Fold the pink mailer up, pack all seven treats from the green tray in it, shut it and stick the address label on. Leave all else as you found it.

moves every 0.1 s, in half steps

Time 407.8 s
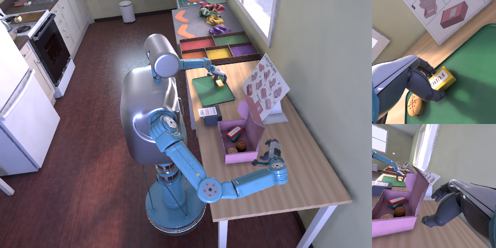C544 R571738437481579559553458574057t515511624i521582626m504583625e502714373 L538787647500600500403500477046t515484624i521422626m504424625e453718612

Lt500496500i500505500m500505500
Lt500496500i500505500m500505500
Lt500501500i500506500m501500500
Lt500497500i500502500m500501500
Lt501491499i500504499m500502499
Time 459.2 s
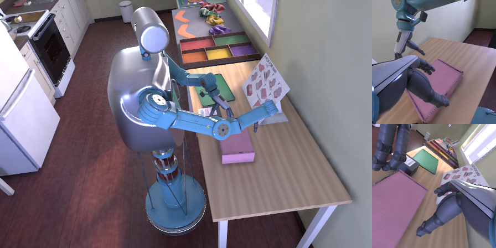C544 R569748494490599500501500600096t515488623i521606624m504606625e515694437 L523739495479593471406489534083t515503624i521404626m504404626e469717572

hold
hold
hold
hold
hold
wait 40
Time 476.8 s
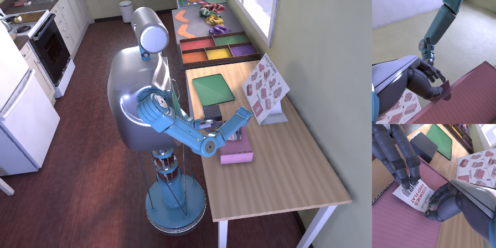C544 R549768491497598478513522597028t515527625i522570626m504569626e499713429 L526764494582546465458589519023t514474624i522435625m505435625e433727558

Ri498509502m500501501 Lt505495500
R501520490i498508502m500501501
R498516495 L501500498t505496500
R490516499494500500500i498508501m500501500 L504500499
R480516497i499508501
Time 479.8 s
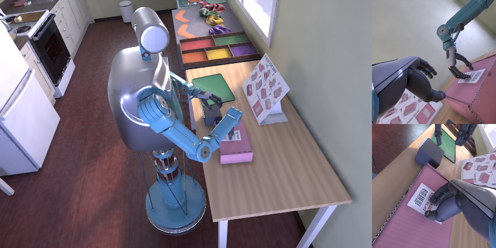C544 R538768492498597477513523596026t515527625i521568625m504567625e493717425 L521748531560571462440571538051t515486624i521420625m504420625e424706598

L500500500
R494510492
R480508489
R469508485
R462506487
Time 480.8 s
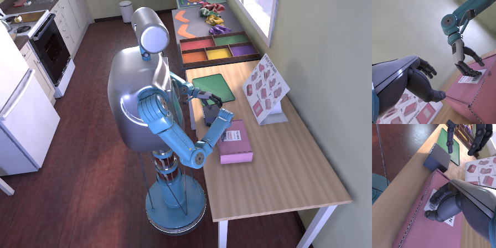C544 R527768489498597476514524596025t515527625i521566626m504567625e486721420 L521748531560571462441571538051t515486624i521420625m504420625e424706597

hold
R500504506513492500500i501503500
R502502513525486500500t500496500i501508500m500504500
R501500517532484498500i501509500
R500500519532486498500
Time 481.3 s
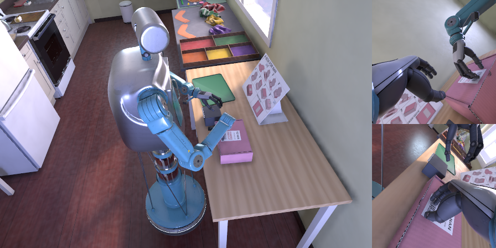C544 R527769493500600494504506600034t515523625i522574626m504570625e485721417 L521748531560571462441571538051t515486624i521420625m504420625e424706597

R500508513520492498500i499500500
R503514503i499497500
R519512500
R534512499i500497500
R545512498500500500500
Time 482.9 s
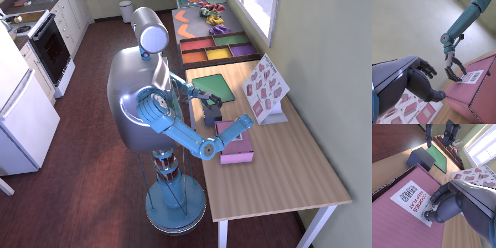C544 R549769496500600500502500600031t516524624i521571625m504571625e498714426 L521748531560571462441571538051t515486624i521420625m504420625e424706597

R500514494t494496500
R487512494
R474510495500498500500t494495500
R474502495m500502501
R482488496t500492501i500503500m500505501 L501496504t500502500i500498500m500498500
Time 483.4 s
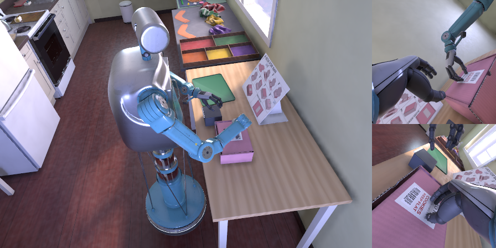C544 R545769495501600501501499600035t510522624i521571625m504572625e496716423 L521748531560571462441571538051t515486624i521420625m504420625e424706597

R491462497t502488501i500508500m500511501 L499480529504500508500t500508500i500492500m500492500
R494440487500502500500t504498500i500503500m500503500 L496462556509500516500t500513500i500487500m500487500
R486442442502516501500t504497500i500506500m500505499 L493456571512500521500t500517500i500484500m500483500
R477456393504530501500t503494500i500509500m500507499 L493460570511500518500t500518499i500485500m500482500
R476460365504536499500t502487500i500515500m500513499e427510384 L496476543507500511500t500514499i500489500m500486500
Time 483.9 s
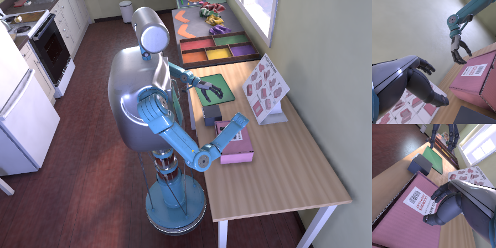C544 R542757483501600502513498599051t514514625i521579625m504580625e490717409 L520740545550580468432559543087t515504624i521402626m504402626e421695606

R479458362504536499500t501483500i500517500m500516500 Li500492499
R481456365504538499500t501482499i500518500m500518500
R477456368506538500500t500484498m500516500
R476458371506538500500i500508499e414464405 L500500500
R477464382504534499500i500504499e419460422
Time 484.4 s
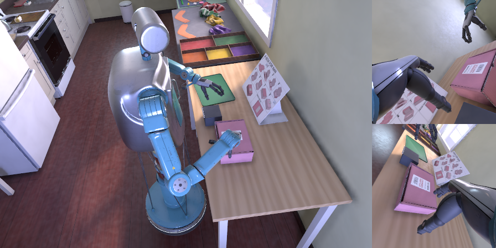C544 R536745448504600507545492589096t515490623i522603625m504605625e468712381 L520739547549581469431558544096t515512623i521395624m504394626e421693607

R487478428503522499500m500502500
R496494473500508500500
R501500496
hold
hold
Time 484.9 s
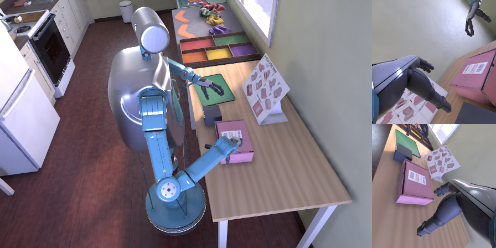C544 R534742439505600507554491584096t515488623i522605625m504606625e462708375 L520739547549581469431558544096t515512623i521395624m504394626e421693607

hold
hold
hold
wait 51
R515504543496520511500 L479526461501496503500t500499500i500504501m500501500
R532508587495542521500 L459554423502492505500t500494501i500511501m500507500
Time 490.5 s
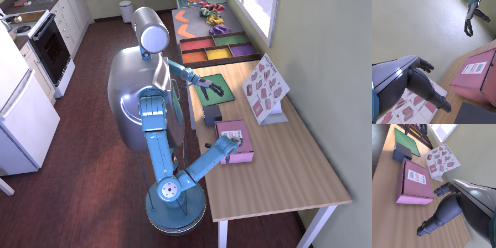C544 R535743442502600506558494581096t515488623i522605625m504606625e464710378 L518741544549582470430557543096t515512623i521395624m504394626e417697603

R538506606494552525500 L449566409503488503500t500488501i500515501m500512500
R539506604492550525500 L447566408503488503500t500485501i500512500m500511500
R539508602492550525500e567532633 L451566409502488505500t500487500i500511500m500512500
R537508601494550525500 L463568411501490504500t500488500i500512500m500512500
R538508600494550525500e564494617 L485578419501494503500t500487500i500512500m500512500
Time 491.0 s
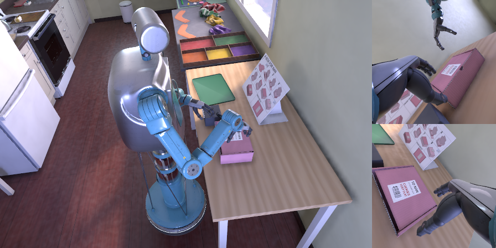C544 R544745467482598504586514549096t515488623i522605625m504606625e484721411 L506757522549584476425554537069t515495624i521413625m504409626e400714567

R540510598492546523500e575472591 L507590429t500487500i500511500m500512500
R538526600495528513500e572462562 L521596431t500489500i500512500m500512500
R534546598499510504500e553466556 L524590436t500490500i500512500m500512500
R531556595e530476567 L519556462t500491500i500512500m500513500
R527556587e515480573 L516522491t500491500i500506500m500512500
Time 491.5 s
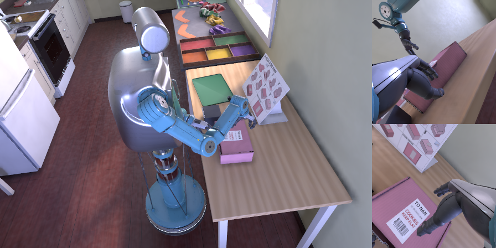C544 R554753496469595505593529524096t515488623i522605625m504606625e500712432 L509781503549585478424553536031t515477624i521434626m504430626e410722554

R515558554e501490547 L518508504t500491500i500504500m500506500
R504560518e490504516 L518506504t500496500m500504500
R499562497e490508499 L513504500t500496500
R495558496e499502491 L504500499t500497499i500504499m500502499
R490534499e498504487 Lt500498500i500501500m500499500
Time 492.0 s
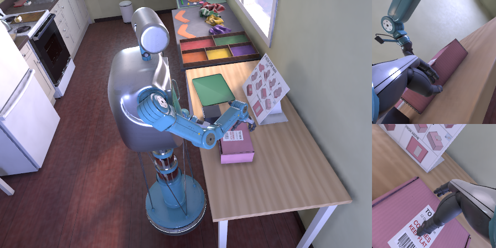C544 R556769502470595506593528525096t515488623i522605625m504606625e500711438 L512782504548585478424553536016t515469624i521438626m504439625e414724554

R482510498e492510487
R477500499e487512487 Lm500498501
R477502499 Li500499500
R479502499500500500500
R482502498i500497501 Lm500497501
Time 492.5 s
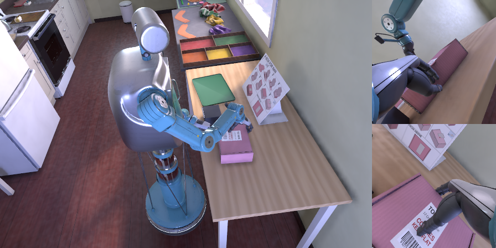C544 R551770502471595506593527524096t515488623i521609623m504607625e497714436 L512782504548585478424553536014t515468625i521438626m504440625e414724554

R486502497
Ri500494502 Lm500495501
Ri500492503m500498500
Lm500494502
Ri500491503m500497500 Lm499493502
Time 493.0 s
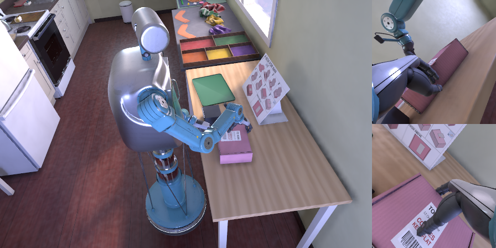C544 R551770502471596506593527524096t515488623i521609623m504607625e497714435 L512782504549585478424553536014t515468625i521438625m505441624e413723554

R502502501i500491503 L500498500m499492503
R512502502i500490503m501498500 L494496500
R521496501 L484490503
R523484500i501496501m500501500 L473480510t500502500i500498500m499492501
R517460499i501501500 L466456533499502502500t500508500i500492500m500491500
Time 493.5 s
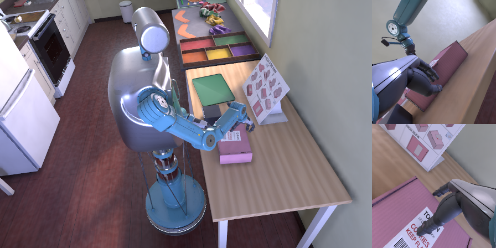C544 R555768502470595506593528524096t515488623i521595627m504605625e499712437 L507779505548585478424553536020t515469625i521437625m504432627e409722555

R508440501i501508498 L465428558500504500500t500513500i500487500m500490499
R504432501i500510497 L468418569500504500500t500517500i500483500m501488499
R499436491500498500500 L476422570500504500500t500501500i501500500m500504499
R489450452503484492500 L511422573501504503500t500501500i500499500m500502500
R480464411505468485500 L546420577501506504500t500504500i500497500m500498500
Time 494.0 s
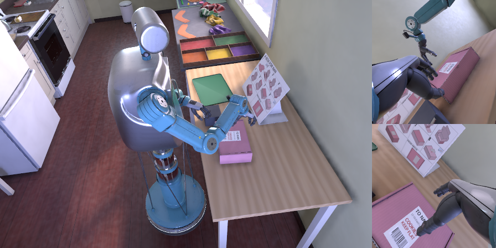C544 R554752496474596505592523532096t515488623i521603625m504606625e501711431 L504757525546585476424552540038t515480625i521427626m504427626e400712572

R474474390505460480500e474512364 L563418576502506505500t500512500i500487500m500487500
R472474389505458480500 L562420578502506505500t500517500i500484500m500483500
R469474392504456482500 L559420581502506505500t500518500i500482500m500482500e562472584
R468474394506458483500 L554422577503506503500t500518499i500482499m500482499
R466478400505468485500 L534450548t500517498i500487499m500484499
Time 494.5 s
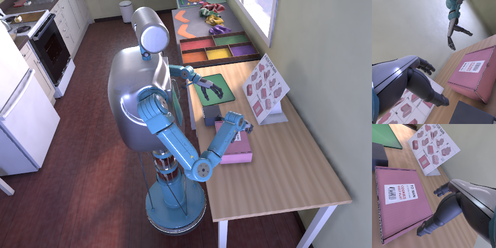C544 R547745467491600503576505565096t515488623i521603625m504606625e492710395 L520736545541588476425548546088t515504625i521401626m504402626e415705594

R461482404505480485500 L513482517502500501500i500492499
R456480407505484487500 Li500495499
R454478411503484486500
R456480411503484486500 L500502500500500500500
R459482416504486489500
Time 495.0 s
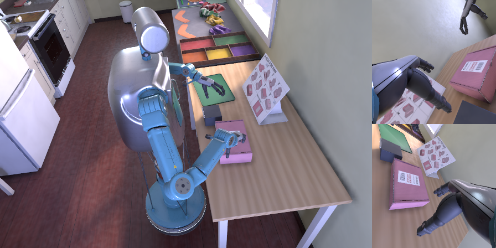C544 R535739442504600506565493576096t515488623i521604625m504606625e475695367 L520736545541588476425547546096t515513623i521394624m504394625e417704597

R474486447502492494500
R489494482
hold
R502502501
hold
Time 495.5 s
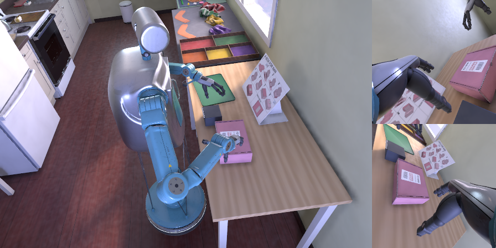C544 R533738438506600507563491577096t515488623i521604625m504606625e470686360 L520736546541588476425547546096t515513623i521394624m504394625e417704597

hold
hold
hold
hold
hold
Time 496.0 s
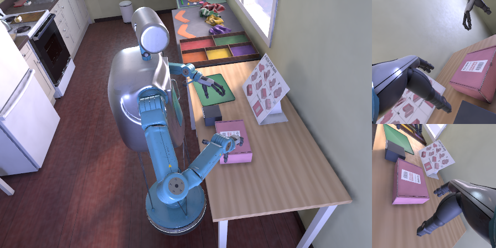C544 R533738438506600507563491577096t515488623i521604625m504606625e470686360 L520736545541588476425547546096t515513623i521394624m504394625e417704597

hold
hold
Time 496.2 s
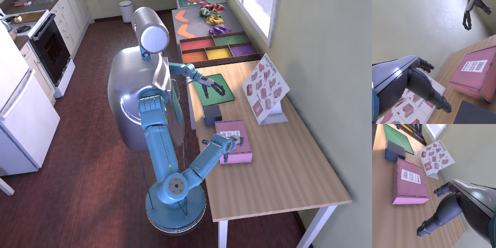C544 R533738438506600507563491577096t515488623i521604625m504606625e470686360 L520736545541588476425547546096t515513623i521394624m504394625e417704597

hold
hold
hold
hold
hold
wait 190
done
